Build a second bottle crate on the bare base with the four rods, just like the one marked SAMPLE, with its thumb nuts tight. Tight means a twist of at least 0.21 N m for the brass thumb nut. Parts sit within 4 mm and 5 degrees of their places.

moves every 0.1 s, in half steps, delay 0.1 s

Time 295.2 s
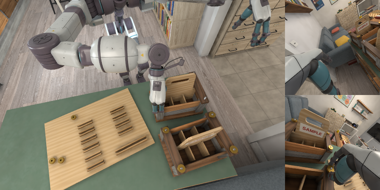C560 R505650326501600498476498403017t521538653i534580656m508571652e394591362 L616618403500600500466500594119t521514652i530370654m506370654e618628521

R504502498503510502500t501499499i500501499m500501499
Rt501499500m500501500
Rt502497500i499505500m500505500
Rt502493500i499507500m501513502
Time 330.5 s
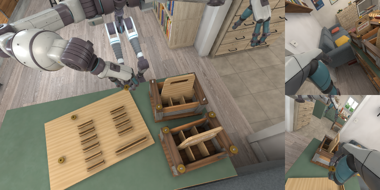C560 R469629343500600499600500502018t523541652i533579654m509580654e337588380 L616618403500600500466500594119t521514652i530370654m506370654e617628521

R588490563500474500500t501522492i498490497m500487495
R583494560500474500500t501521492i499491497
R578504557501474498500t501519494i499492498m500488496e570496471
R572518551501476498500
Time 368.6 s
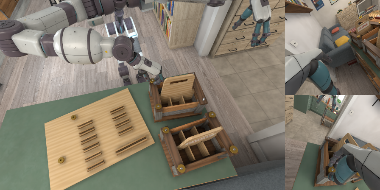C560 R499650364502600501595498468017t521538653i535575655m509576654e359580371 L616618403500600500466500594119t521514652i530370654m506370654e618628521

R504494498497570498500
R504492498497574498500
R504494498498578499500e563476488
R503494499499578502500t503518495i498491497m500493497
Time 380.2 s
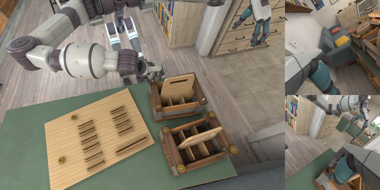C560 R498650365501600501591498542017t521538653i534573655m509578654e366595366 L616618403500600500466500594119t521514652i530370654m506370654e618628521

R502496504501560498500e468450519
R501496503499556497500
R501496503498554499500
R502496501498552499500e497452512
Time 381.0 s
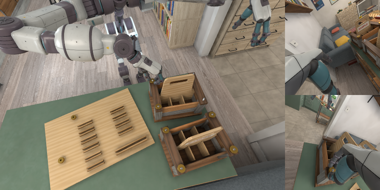C560 R499650365502600500591498459017t521538653i534573655m509578655e360577372 L616618403500600500466500594119t521514652i530370654m506370654e618628521

R502494497497562501500
R502496497497566501500e547482490
R501496498497568501500m499482492e561474491
R498496499497566501500
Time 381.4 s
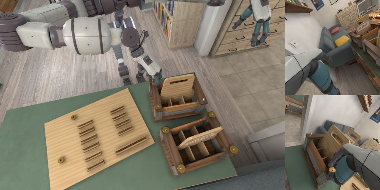C560 R499650365503600499562498422017t521538653i534573655m509578655e367573371 L616618403500600500466500594119t521514652i530370654m506370654e617628521

R500498500498566503500e578472492
R499498502500568504500
R498498503500568504500e585474496
R498500503500566504500
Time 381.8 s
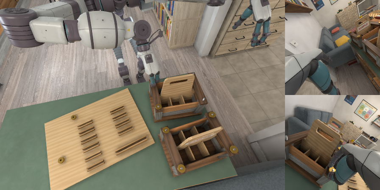C560 R499650365502600498517498401017t521539653i534573655m509579655e382568369 L616618403500600500466500594119t521514652i530370654m506370654e617628521

R498502503500566504500t504531488m499480491
R498510503501562505500i498488495m499483493e575496497
R498512503502540504500t504524490i497488495
R496514502505516503500
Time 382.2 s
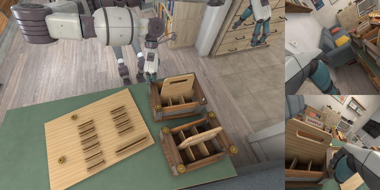C560 R500649364501600498471498404004t520548650i533567653m509578655e398565368 L616618403500600500466500594119t521514652i530370654m506370654e618628521

hold
R495514504
hold
hold
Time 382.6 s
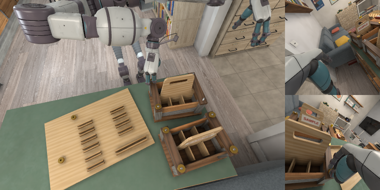C560 R500649364501600499468499405004t519548651i533567653m509578655e400565368 L616618403500600500466500594119t521514652i530370654m506370654e617628521

R495512504503496502500t505521491i498491496m499485493
R495512504503494502500t504505498i500503500m500495497
Rt502486502i501516502m500506500
R495510504503498502500t502479503i501515501m500510500
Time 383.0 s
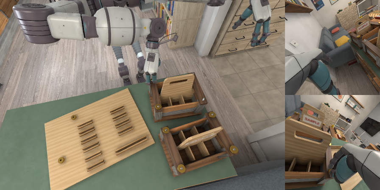C560 R500649364500600499470499404005t520548650i533568653m509578654e399565368 L616618403500600500466500594119t521514652i530370654m506370654e617628521

Rt501476503i501517501m500511500
Rt500474503i500511500m500507500
Rt500490501i500506501m500502500
Rt500500501
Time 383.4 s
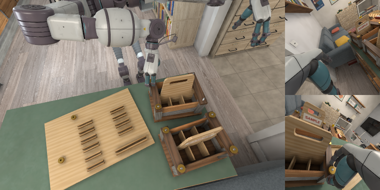C560 R499650365500600500471500404044t522524653i534588654m509589654e399566368 L616618403500600500466500594119t521514652i530370654m506370654e617628521

Rt500505500
hold
R500502500500494500500
R499500502498464499500
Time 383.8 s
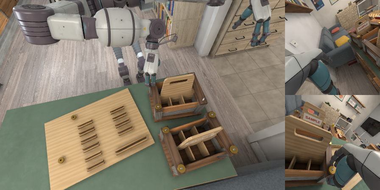C560 R499650365500600500471500404041t522527653i534588655m509589654e399566368 L616618403500600500466500594119t521514652i530370654m506370654e617628521

R498500503497432501500e429500503
R495498501497418501500
R495496501498420499500t500501500i500497500m500499500e404512507
R497500501502450497500t500505500i500495500m500496500
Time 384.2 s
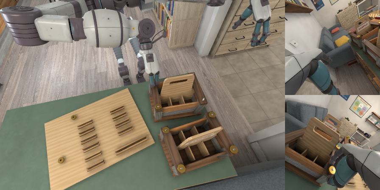C560 R499650365498600498520498402041t522527653i534588655m509589654e387567368 L616618403500600500466500594119t521514652i530370654m506370654e618628521

R501504498504482498500m500496500
Ri500497499m500499499
R501502498503500499500t500510498i499494499m500496499
Rt499500500i500499500m500500501
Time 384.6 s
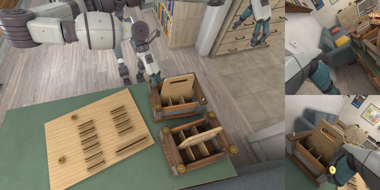C560 R499650365499600499534500406032t522532653i534583654m509585654e379568369 L616618403500600500466500594119t521514652i530370654m506370654e617628521

Rt500504499i500498500m500498500
Rt500498501i500501500m500501501
R502502501t500502500m500496500
R502502501500502500500t500502500
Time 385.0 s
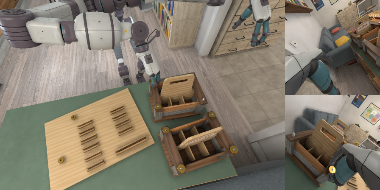C560 R499650365500600500534500406027t522535653i534581654m509584654e379569369 L616618403500600500466500594119t521514652i530370654m506370654e617628521

R500502500t500504500m500495500
Ri500501500m501500500
Rt500503499i500499500m500498499
Rt501513496i499493498m499492497
R500500500500502500500t502524492i499488497m499487495
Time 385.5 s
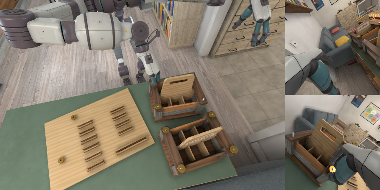C560 R499650365500600500533500406023t522538653i533582654m509581655e379569369 L616618403500600500466500594119t521514652i530370654m506370654e617628521

R500500500500504500500t503528490i498486496m499485494
R500500500500518500500t502522493i499490497m500488495
R501500498500532500500t502521493
R501500498497540501500t502524492i498489497m499486495e548488498
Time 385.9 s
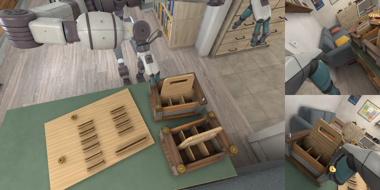C560 R499650365500600500524500403020t521539652i534579654m509580654e381569369 L616618403500600500466500594119t521514652i530370654m506370654e618628521

R500498500497542501500t504528490i498488497m499484494
R500498500499542502500t506531488i498488496m499483493e553486501
R498500499501544503500m499482492
R496500500499544502500m498481492
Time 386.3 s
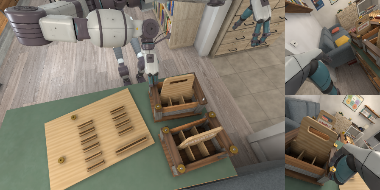C560 R499650365500600500494500400017t521541652i533576653m510581655e391567368 L616618403500600500466500594119t521514652i530370654m506370654e618628521

R496500500499540502500
R496502500501526503500
hold
hold
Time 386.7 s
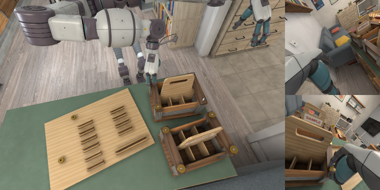C560 R500650365500600500471500404017t521542652i534576653m509582655e399567368 L616618403500600500466500594119t521514652i530370654m506370654e618628521

R495502501500502500500
Re501492503
Rt505528489m499480491
hold
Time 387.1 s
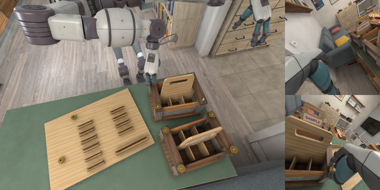C560 R500650365500600500470500404016t521542652i534576653m509582655e399566368 L616618403500600500466500594119t521514652i530370654m506370654e617628521

Rt503521493i498492498m499484494
R496502500500496500500t501507498i499497499m500494498
R496500500499494502500t500499500i500501500m500501500
R495500501499496502500
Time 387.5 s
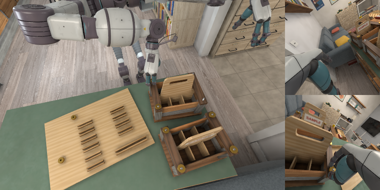C560 R500650365500600500472500404018t521541652i533576653m509582655e399566368 L616618403500600500466500594119t521514652i530370654m506370654e617628521

Ri500501500m500501500
Rt499500500i500501500m500501500
Rt499498500i500502500m500503500
Rt499491500i500508500m500506499
Rt499488500i500512500
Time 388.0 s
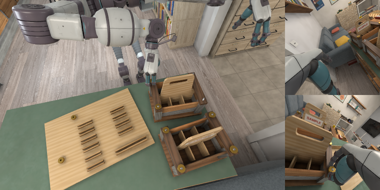C560 R499650365500600499473499404024t522538652i534580654m509585655e398566368 L616618403500600500466500594119t521514652i530370654m506370654e617628521

Ri500510501
Rt500496501i500503501m500501500
R500496500
R498472499m500499500
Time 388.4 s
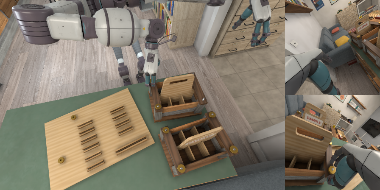C560 R499650365499600500473499404042t521527653i534590655m509589654e398566368 L616618403500600500466500594119t521514652i530370654m506370654e617628521

R491444495500498500500
R469422477500488500500e439464518
R443418455500480500500
R419438437500476500500
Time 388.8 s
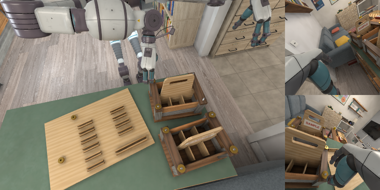C560 R495637362499600499479499402040t521528653i534588655m509588654e392561370 L616618403500600500466500594119t521514652i530370654m506370654e618628521

R404468426500474500500e360538514
R400496421501474498500e358564515
R401516420501476498500
R400526421500476500500
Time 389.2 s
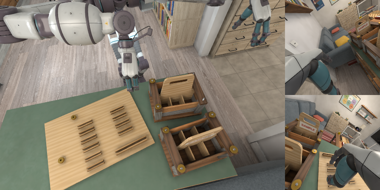C560 R474631346500600500498500400040t521528653i534588655m509588654e363567374 L616618403500600500466500594119t521514652i530370654m506370654e617628522

R401532424500476500500e386556538
R402534422498478499500e397552542
R402538422498478499500e404548546
R402542425500478500500e416544546
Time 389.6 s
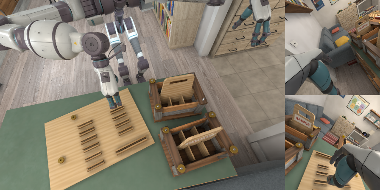C560 R453638329499600500516500401040t521528653i534588655m509588654e338579382 L616618403500600500466500594119t521514652i530370654m506370654e617628522

R404542426501478498500e426546545
R404544426499478497500e436546542
R404546426498480499500e448538537
R408544428498480499500e458530533
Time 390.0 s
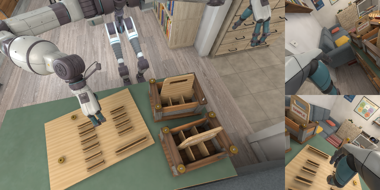C560 R431647313499600500533500406040t521528653i534588655m509588654e322589391 L616618403500600500466500594119t521514652i530370654m506370654e617628522

R412544428498480499500e470528524
R413540431500482500500e478526517
R415542435500482500500e483522513
R419542437498482499500e488520509
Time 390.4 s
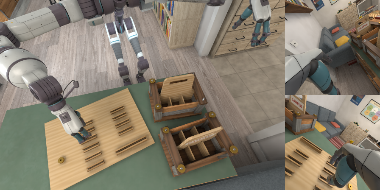C560 R412657297499600500546501411040t521528653i534588655m509588654e315595397 L616618403500600500466500594119t521514652i530370654m506370654e617628522

R422540439498484499500e496518502
R424540440500486500500e502516497
R427540442498486499500
R430542446498486499500
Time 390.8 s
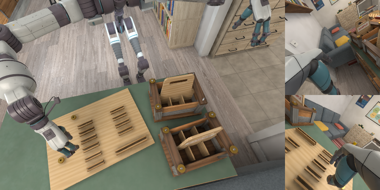C560 R395666284500600500557500418040t521528653i534588655m509588654e314599397 L616618403500600500466500594119t521514652i530370654m506370654e617628522

R433540448500488500500
R438538452500488500500
R444538456499490502500
R452534463499494502500e517516482
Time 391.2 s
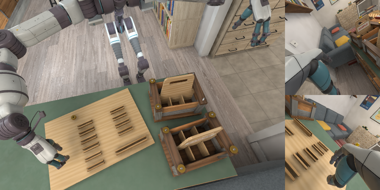C560 R381674273500600500565500424040t521528653i534588655m509588654e317604394 L616618403500600500466500594119t521514652i530370654m506370654e617628522

R465528473497496501500e514508483
R481514485
hold
R499502502500500500500
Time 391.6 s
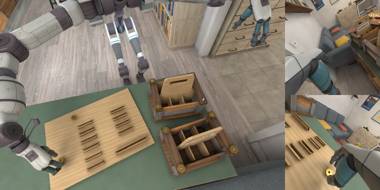C560 R375679268500600499567499426040t521528653i534588655m509588654e320607391 L616618403500600500466500594119t521514652i530370654m506370654e618629521

hold
hold
hold
Re499510502
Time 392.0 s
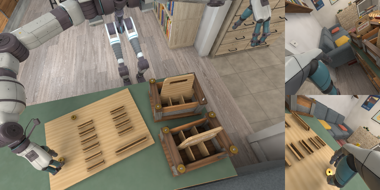C560 R375679268500600500567499426040t521528653i534588655m509588654e320607391 L616618403500600500466500594119t521514652i530370654m506370654e618629521

Re498524503
Re498530503
Re498530503
Re498532503
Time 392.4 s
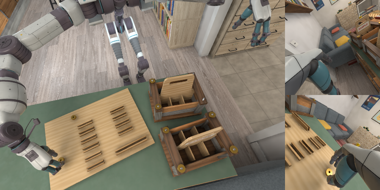C560 R374679268500600500567500426040t521528653i534588655m509588654e320611391 L616618403500600500466500594119t521514652i530370654m506370654e617627522

Re500530500
Re501530503
Re502530501
Re503530499
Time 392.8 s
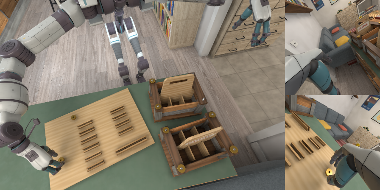C560 R374679268500600500567499426040t521528653i534588655m509588654e319617392 L616618403500600500466500594119t521514652i530370654m506370654e617628522

Re503532502
Re504530500
Re505528499
Re506532501
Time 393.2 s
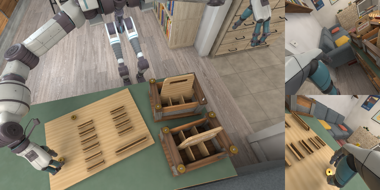C560 R374679268500600499567499426040t521528653i534588655m509588654e320624393 L616618403500600500466500594119t521514652i530370654m506370654e617628521

hold
hold
hold
hold
R498506499502500501500
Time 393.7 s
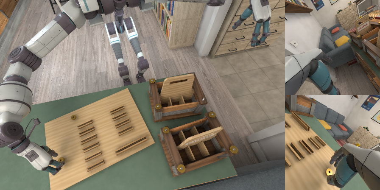C560 R374679268500600499567499426040t521528653i534588655m509588654e321628393 L616618403500600500466500594119t521514652i530370654m506370654e617628521

R499512497
R501522498
R500528500
R500528500
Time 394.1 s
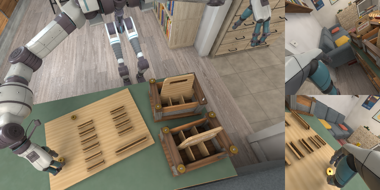C560 R374682268500600500567500426040t521528653i534588655m509588654e322629392 L616618403500600500466500594119t521514652i530370654m506370654e617628521

R500522500
R502512501
hold
hold
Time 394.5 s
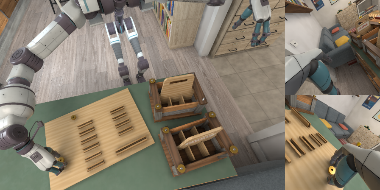C560 R374686268500600500567500426040t521528653i534588655m509588654e322631392 L616618403500600500466500594119t521514652i530370654m506370654e617628521

Rt501502500i500498500m500498500
R502504501t501505500i500495500m500495500
R500504500
Rt501505500i500495500m500495500
Rt500505500i500495500m500495500
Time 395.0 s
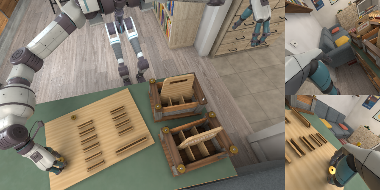C560 R374686268500600500567500426033t521531653i534585655m509584654e322631392 L616618403500600500466500594119t521514652i530370654m506370654e617628521

Rt500505500i500495500m500495500
Rt500505500i500495500m500495500
Rt500506500i500495500m500495500
Rt500506500i500495500m500495500
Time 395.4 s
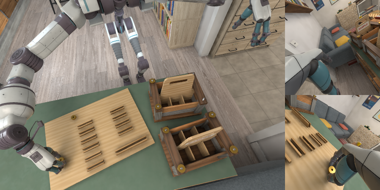C560 R374686268500600500567500426025t522534654i534579655m509579655e322631392 L616618403500600500466500594119t521514652i530370654m506370654e617628521

Rt500503499i500499500m500499500
Rt501515496i499494498m500495497
Rt502528490i498488495m500489494
R500502500t504537486i497483494m499484493
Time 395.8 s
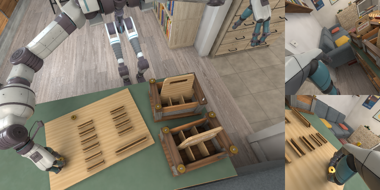C560 R374686268500600500567501426021t521535654i534577655m509576655e322631392 L616618403500600500466500594119t521514652i530370654m506370654e617628521

R500498500m499485493
R500486500i497483494m499484493
R500472500
R500458500i496481493
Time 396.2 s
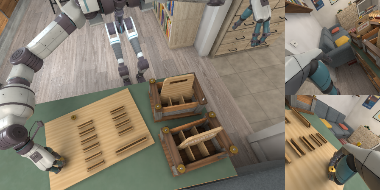C560 R374685268500600500567500426017t521539653i534577655m508575654e322630392 L616618403500600500466500594119t521514652i530370654m506370654e618628521

R501452498
R500458500
R500470500
R500484500
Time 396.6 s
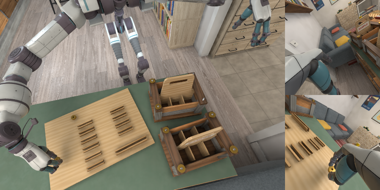C560 R374676268500600500567500426017t521539653i534577655m508575654e321628392 L616618403500600500466500594119t521514652i530370654m506370654e617628521

R500494500
hold
hold
R519478507500494500500
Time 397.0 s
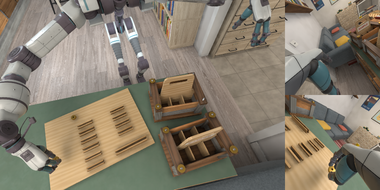C560 R374674268500600500567500426017t521539653i534577655m508575654e321627392 L616618403500600500466500594119t521514652i530370654m506370654e617628521

R540454514500490500500
R564430521500486500500e509478489
R581414528500482500500e514474483
R589406531500480500500e520472477
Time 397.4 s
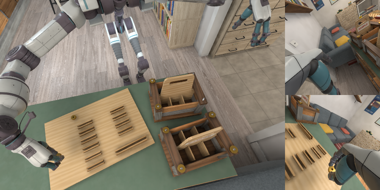C560 R384662271500600500573500432017t521539653i534577655m508575654e322625391 L616618403500600500466500594119t521514652i530370654m506370654e617628521

R590406532502480501500
R592410533503480499500
R598416534501478498500
R606428536501478498500e545480466
